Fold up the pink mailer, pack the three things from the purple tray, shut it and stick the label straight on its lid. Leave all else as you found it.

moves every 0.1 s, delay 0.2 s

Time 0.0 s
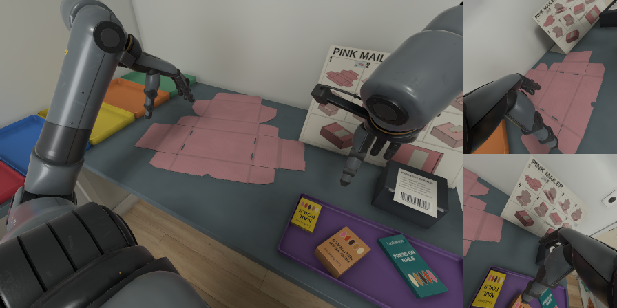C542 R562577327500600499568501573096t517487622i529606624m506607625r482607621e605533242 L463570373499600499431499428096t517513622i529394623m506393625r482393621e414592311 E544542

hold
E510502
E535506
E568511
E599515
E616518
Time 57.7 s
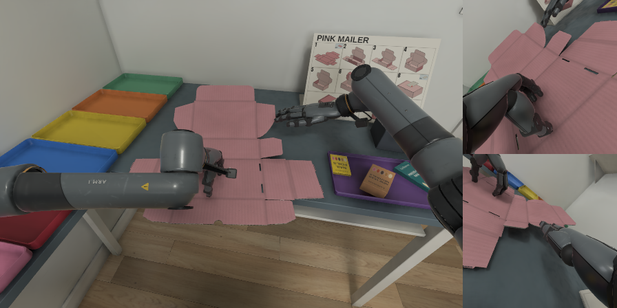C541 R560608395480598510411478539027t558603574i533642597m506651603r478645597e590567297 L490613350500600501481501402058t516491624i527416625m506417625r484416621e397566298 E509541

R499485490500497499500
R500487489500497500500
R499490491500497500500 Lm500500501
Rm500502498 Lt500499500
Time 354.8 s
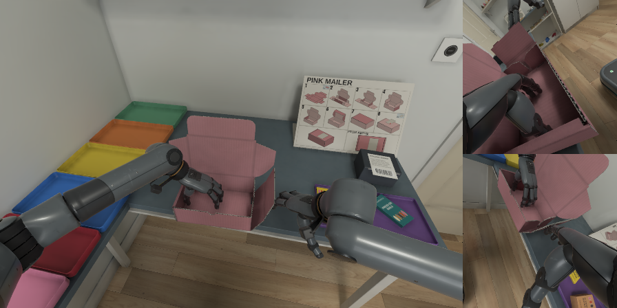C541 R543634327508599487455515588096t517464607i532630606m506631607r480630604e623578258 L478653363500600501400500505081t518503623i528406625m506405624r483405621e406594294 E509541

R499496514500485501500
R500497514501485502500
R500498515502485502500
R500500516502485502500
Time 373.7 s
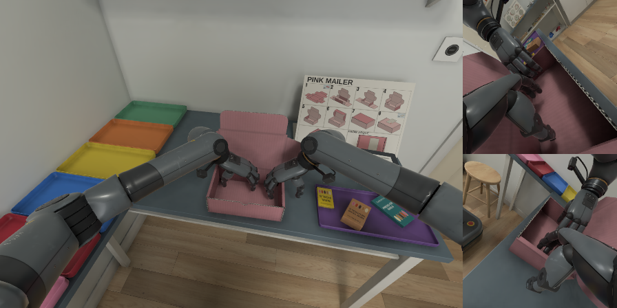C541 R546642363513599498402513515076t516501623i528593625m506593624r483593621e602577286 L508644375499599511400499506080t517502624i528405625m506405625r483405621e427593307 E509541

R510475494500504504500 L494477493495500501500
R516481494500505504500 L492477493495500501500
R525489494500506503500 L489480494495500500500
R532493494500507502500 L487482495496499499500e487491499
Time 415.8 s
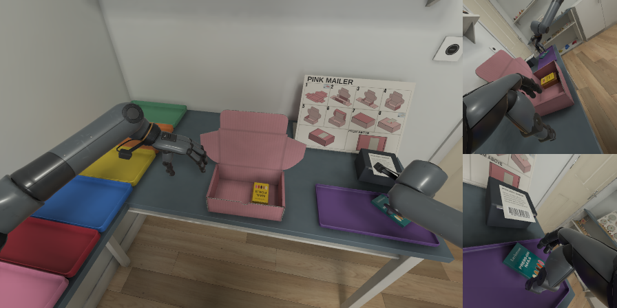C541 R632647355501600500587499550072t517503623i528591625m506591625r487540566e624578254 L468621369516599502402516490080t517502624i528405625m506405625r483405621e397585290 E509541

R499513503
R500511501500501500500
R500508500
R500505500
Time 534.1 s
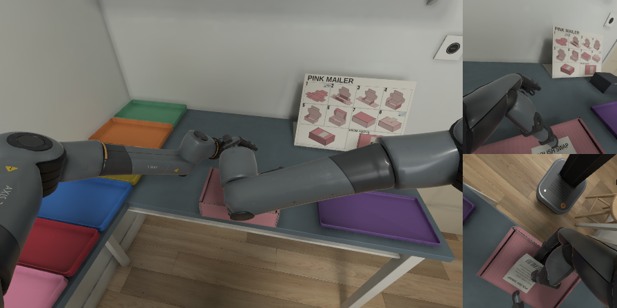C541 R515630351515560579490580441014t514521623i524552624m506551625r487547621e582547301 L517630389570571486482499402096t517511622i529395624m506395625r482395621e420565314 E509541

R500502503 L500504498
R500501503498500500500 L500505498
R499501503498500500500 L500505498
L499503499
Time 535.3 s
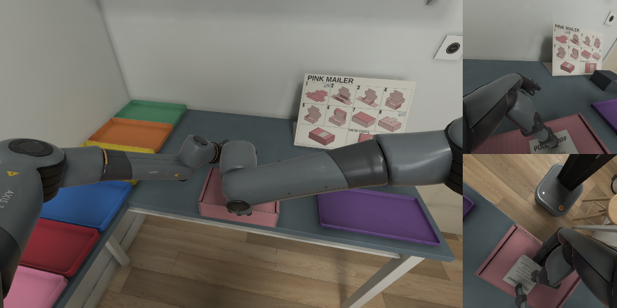C541 R514630353513564576490577437014t514521623i524552624m506551625r487547621e581547301 L517632387570571486482499402096t517511622i529395624m506395625r482395621e420567313 E509541

R501498503
R501499503
hold
hold
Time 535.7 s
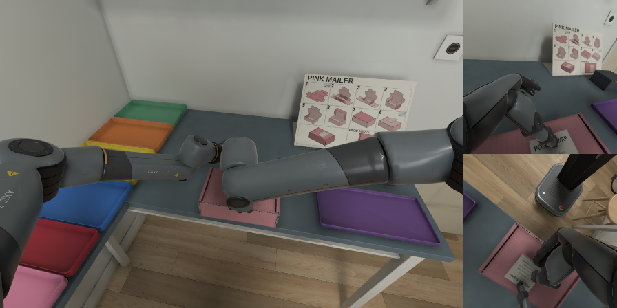C541 R515630355513564576489577437014t514521623i524552624m506551625r487547621e581547301 L517632387570571487482499402096t517511622i529395624m506395625r482395621e420567313 E509541

hold
R500501498 L501501499
R500502496 L502501499
R499503495 L501502499
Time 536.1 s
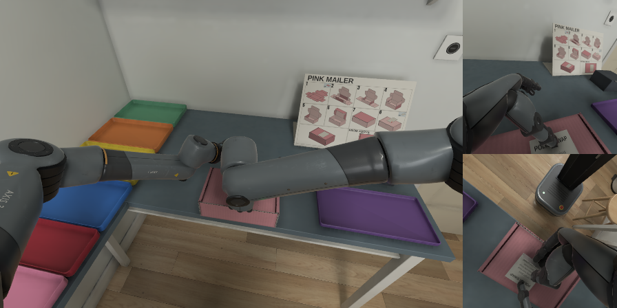C541 R515630354513564576490577437014t514521623i524552624m506551625r487547621e581547301 L517633387570571487482499402096t517511622i529395624m506395625r482395621e420567313 E509541

R499503496 L501502499
R499503496 L500502499
R499502497 L500502499
L500502499
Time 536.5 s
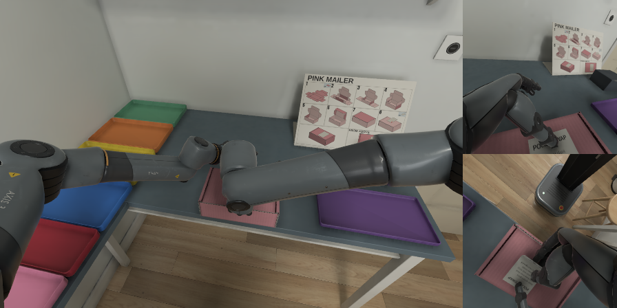C541 R514631353514564576490577437014t514521623i524552624m506551625r487547621e581548301 L518633387570571487482499402096t517511622i529395624m506395625r482395621e420568313 E509541

L500503499
R500500500 L500503500
L500503500
L501503500
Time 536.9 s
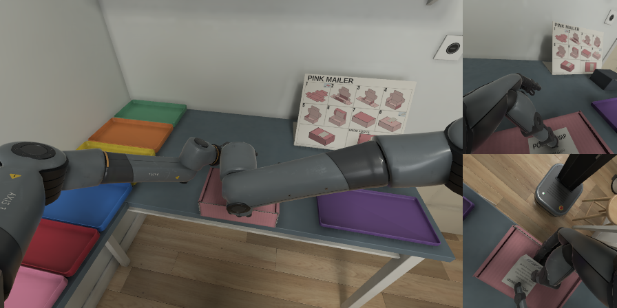C541 R514631352514564576490577437014t514521623i524552624m506551625r487547621e581548301 L517634387570570486482499402096t518512622i529395624m506395625r482395621e420569313 E509541

Lt499499500
Lt498498500
hold
Lt497497501
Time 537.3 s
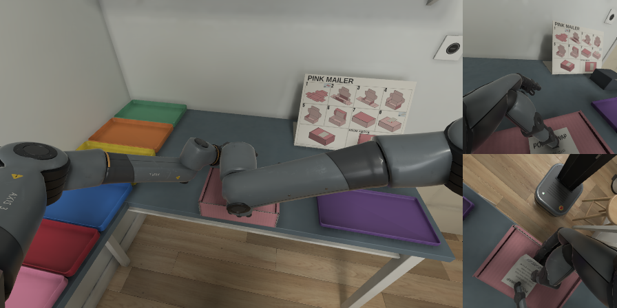C541 R514631352514564576490577437014t514521623i524552624m506551625r487547621e581548301 L518635387570570486481499402096t518513622i529395624m506395625r482395621e420569313 E509541

L500503500
hold
Lt497497500
L499503500
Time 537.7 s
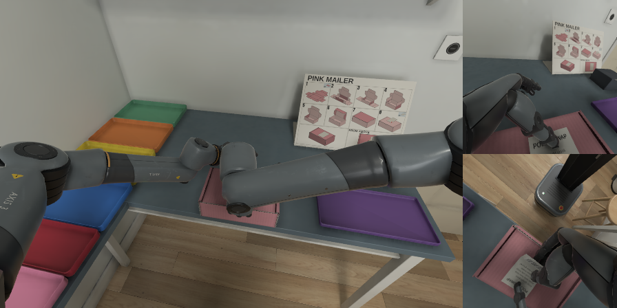C541 R514631352514564576490577437014t514521623i524552624m506551625r487547621e581548302 L518635387570570486482498402096t518512622i529395624m506395625r482395621e420569313 E509541

L498504500t496497500
L495505501t496496500
L492505502
L490504504t494496500
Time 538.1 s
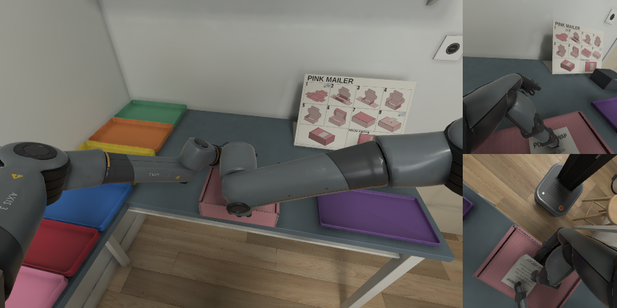C541 R514631352513564576490577437014t514521623i524552624m506551625r487547621e581548302 L517635387570570486482498402096t520512622i529395624m506395625r482395621e420569313 E509541

L489504505t492495500
L489504504
L489504503t491495500
L489504503t490496500
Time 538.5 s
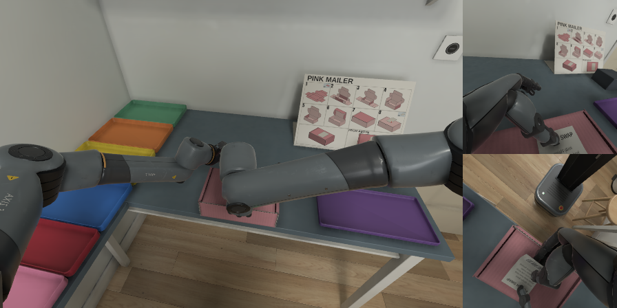C541 R514631353513564576490577437014t514521623i524552624m506551625r487547621e581548302 L513635388570570486482498402096t521509622i529395624m506395625r482395621e418569313 E509541

L490504503t490497500
L493505501t490497500
Lt489497500
hold
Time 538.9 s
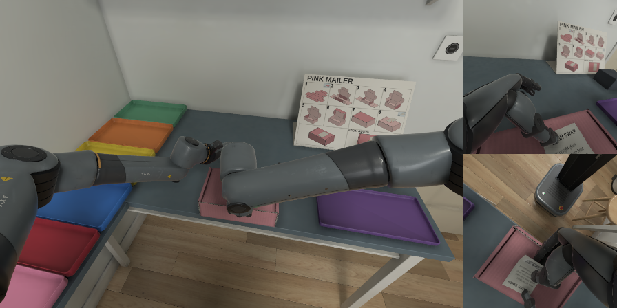C541 R514631353514564576490577437014t514521623i524552624m506551625r487547621e581548302 L510635389570570486482498402096t520508622i529395624m506395625r482395621e417569312 E509541

hold
L499503501t488497499
L501501501
L501499500
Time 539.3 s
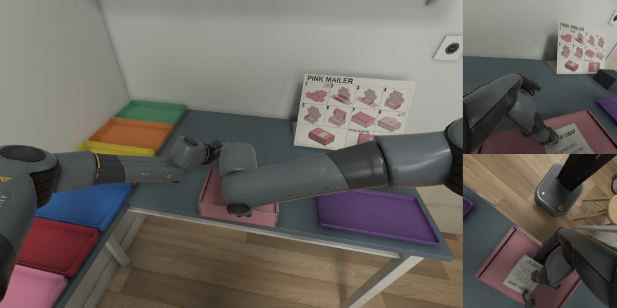C541 R514631353514564576490577437014t514521623i524552624m506551625r487547621e581548302 L511634389570570486482498402096t517508622i529395624m506395625r482395621e417569312 E509541

L501498500
L503496499
L505494496t496498500
L507494492t499499500
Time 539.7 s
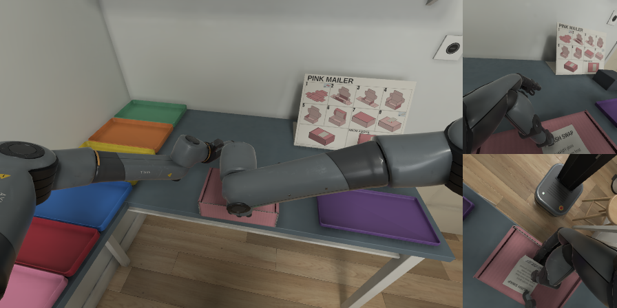C541 R514631352514564576490577437014t514521623i524552624m506551625r487547621e581548301 L512633388570570486482498402095t510506621i529395624m506395625r482395621e417567312 E509541

L508495489t506504501
L509497487t508506501
L509500488t507505501
L505501493
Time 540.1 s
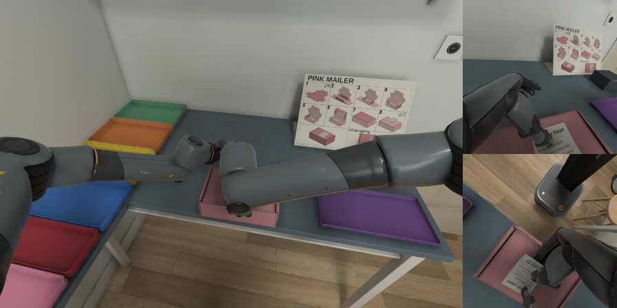C541 R514631352514564576490577437014t514521623i524552624m506551625r487547621e581548301 L515631384570571487482499402096t513509622i529395624m506395625r482395621e416565312 E509541

hold
hold
hold
L506500502
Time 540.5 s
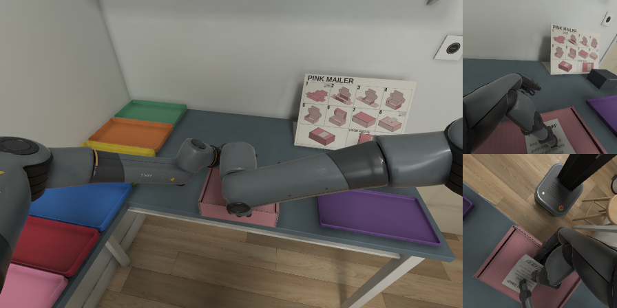C541 R514631352514564576490577437014t514521623i524552624m506551625r487547621e581548301 L516631382570571487482499402096t516511623i529395624m506395625r482395621e416565312 E509541

L512501505
L516503507
L514505507
L510505505
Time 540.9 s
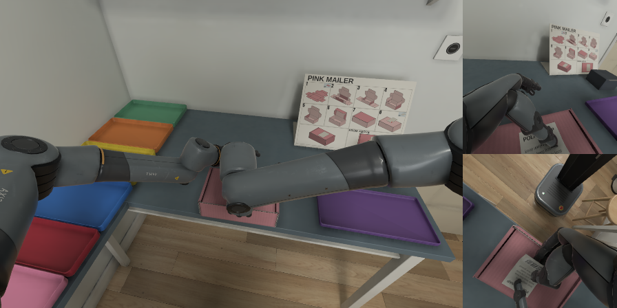C541 R514631352514564576490577437014t514521623i524552624m506551625r487547621e581548301 L521632384570570486481499402096t516511623i529395624m506395625r482395621e420566314 E509541

L506504503
L503505501
L500505500
L499505500
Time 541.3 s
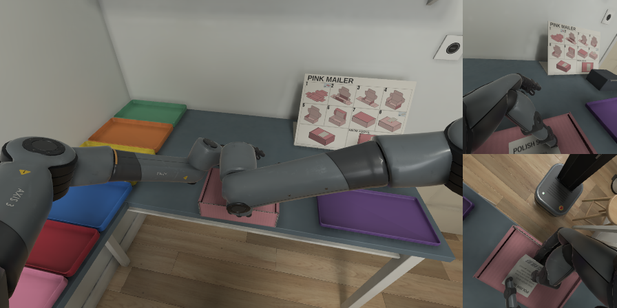C541 R514631352514564576490577437014t514521623i524552624m506551625r487547621e581548301 L524634385570571486482499402096t516511623i529395624m506395625r482395621e424568315 E509541

L500505500
L501505499
hold
L501502498t497499500
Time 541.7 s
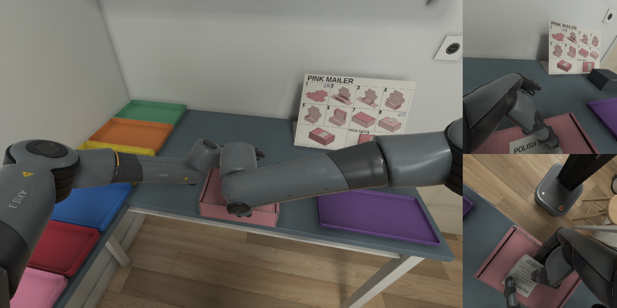C541 R514631352514564576490577437014t514521623i524552624m506551625r487547621e581548302 L524635386570570486482499402096t519512622i529395624m506395625r482395621e424569315 E509541

L501498498t496499500
L500495498
L497493498t497500500
L492493498t500500501
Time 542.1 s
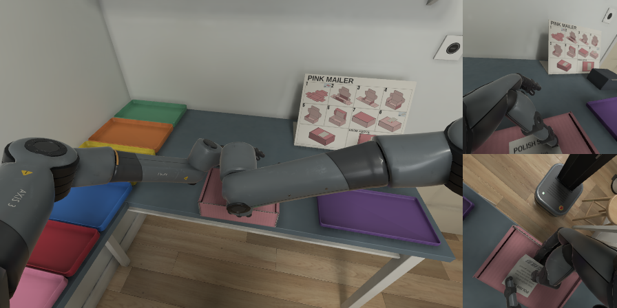C541 R514631352513564576490577437014t514521623i524552624m506551625r487547621e581548301 L524634385569571486482499402096t516511622i529395624m506395625r482395621e423568315 E509541

L487495498t501500500
L487500498
L489504498
L493506498
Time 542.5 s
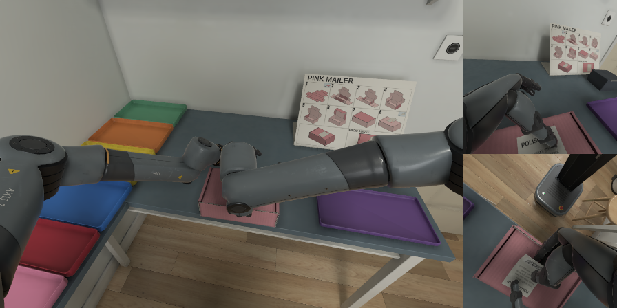C541 R514631352514564576490577437014t514521623i524552624m506551625r487547621e581548301 L519632385570571487482499402096t516511622i529395624m506395625r482395621e419566313 E509541

L497505500
L499506500
L500505499
L501506499
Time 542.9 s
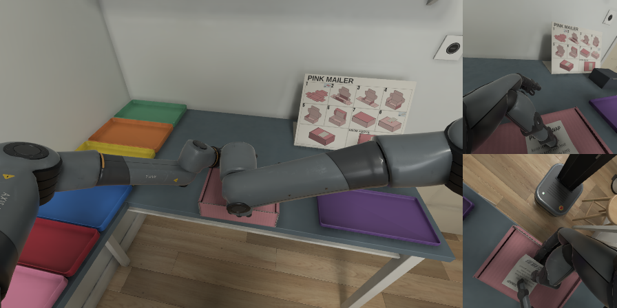C541 R514631352514564576490577437014t514521623i524552624m506551625r487547621e581548301 L517634384570570487482499402096t517511622i529395624m506395625r482395621e418569312 E509541

L501507500
L501508500
L501508499
Lt495497501
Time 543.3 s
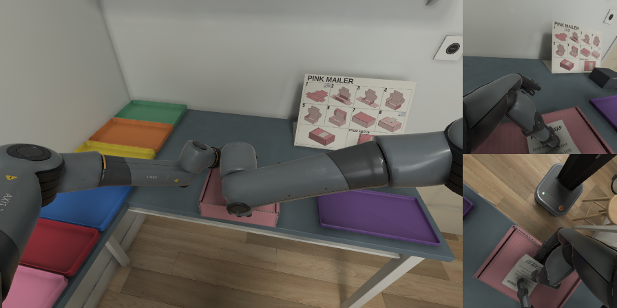C541 R514631352514564576490577437014t514521623i524552624m506551625r487547621e581548302 L517635385570570486482498402096t520513622i529395624m506395625r482395621e419569313 E509541

Lt493496501
hold
Lt492495500
Lt491495501
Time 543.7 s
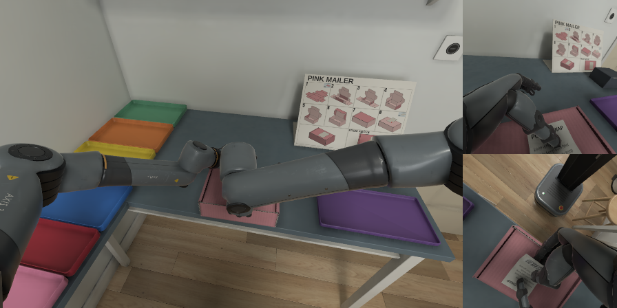C541 R514631352514564576490577437014t514521623i524552624m506551625r487547621e581548302 L517636385570570485482498402096t521513622i529395624m506395625r482395621e419569313 E509541

R501499503 Lt490495501
R501497505 Lt490494501
R501497505
R501497504 Lt490494500
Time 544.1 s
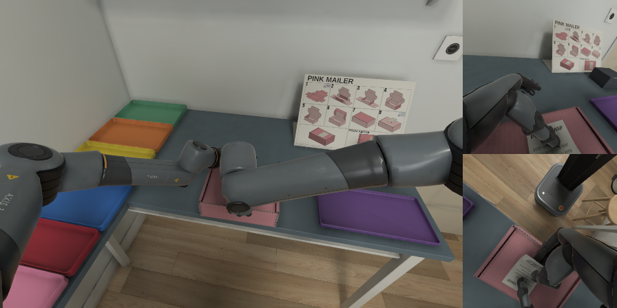C541 R514631353513564576490577437014t514521623i524552624m506551625r487547621e581548302 L517635385570570485482497402096t520513622i529395624m506395625r482395621e419569313 E509541

Lt489493500
R501500502 Lt489493501
Lt489492501
hold
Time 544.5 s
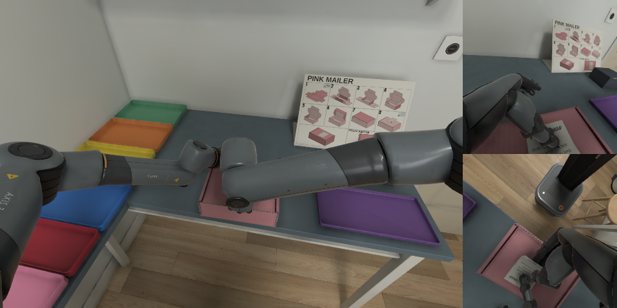C541 R515630354513563576490577437014t514521623i524552624m506551625r487547621e581547302 L517635385570570485482497402096t518513622i529395624m506395625r482395621e419569313 E509541

Rt503511501i501510501m500515502r499511500 Lt489492500
R501500502t503506500i502518501m500522501r498520500 L500508500
R501499502t503504500i501514500m500519498
R501499502i501509500m500508498r499510500 Lt489491500
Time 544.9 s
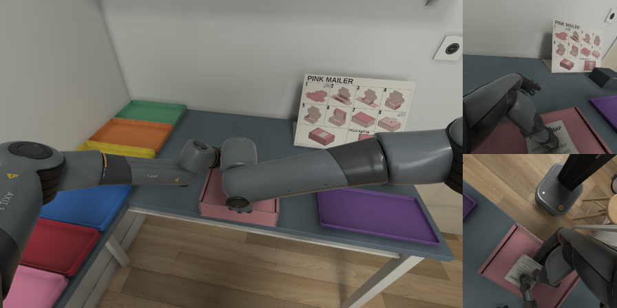C541 R515630355513564576490577437017t516527624i525560625m506562626r487556621e581547302 L517635385570570485482497402096t518512622i529395624m506395625r482395621e419568313 E509541

R501500502i500504499m500499499r500504500 Lt489493500
Rm500497500
Rm500497500 Lt488493500
hold
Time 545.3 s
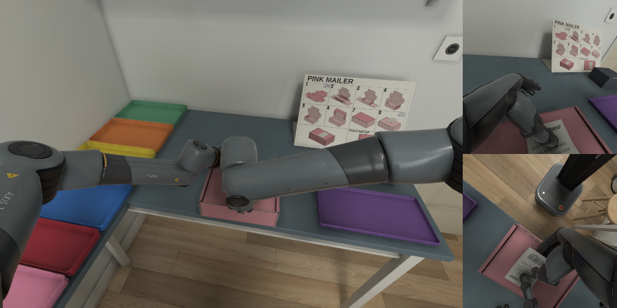C541 R515629355514563576490577437026t517527623i525568624m506569624r486567621e581547302 L517635385570570485482497402096t518512622i529395624m506395625r482395621e419568314 E509541

Ri500499500 Lt488492500
Ri500498500
hold
R500502503
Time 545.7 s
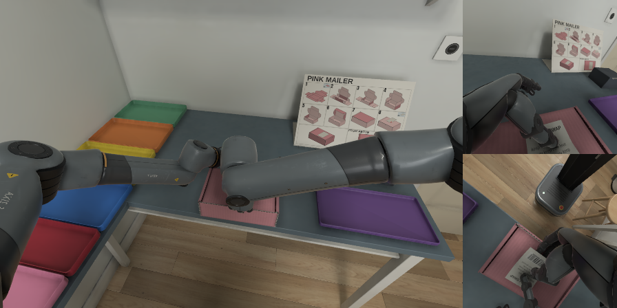C541 R515629355514563576490577437025t517526623i525568624m506567624r486568621e581547302 L517635385570570485482497402096t517512622i529395624m506395625r482395621e419568314 E509541

R500502504
R500502503
hold
hold
R500501500 Lt488491500
